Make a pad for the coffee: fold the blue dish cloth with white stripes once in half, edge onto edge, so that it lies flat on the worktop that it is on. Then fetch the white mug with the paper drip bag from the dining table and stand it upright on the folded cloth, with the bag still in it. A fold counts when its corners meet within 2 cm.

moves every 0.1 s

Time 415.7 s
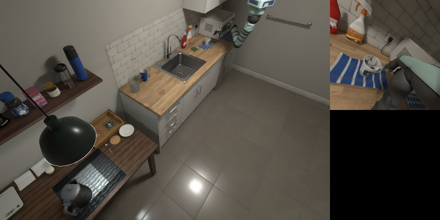C551 R681778806495599509452489587096t515488623i526606624m505606625r484606622l460602603e720757715

hold
hold
hold
hold
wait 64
done
